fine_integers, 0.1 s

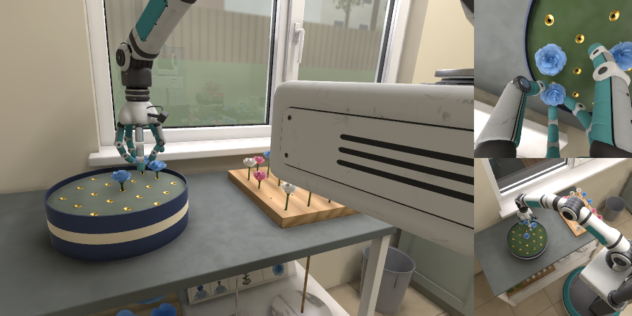R 735 130 135, 0 0 -100, 62 79 0, 38, tips 0 -26 147, 89 -29 145, 16 23 147, -16 22 146, -90 -29 145. Base. Camera 8 370 347, 76 -59 -28, -61 -79 3
73536,13022,13518,-10280,-29666,32,3806,0,-2593,14691,8893,-2895,14494,1616,2274,14665,-1569,2230,14639,-8976,-2942,14505,0,0,0

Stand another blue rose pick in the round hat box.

73535,13027,13297,-10278,-29663,32,2338,0,-1881,14417,8945,-2843,14552,1185,1591,14331,-1193,1813,14439,-8964,-2948,14512,3,0,0
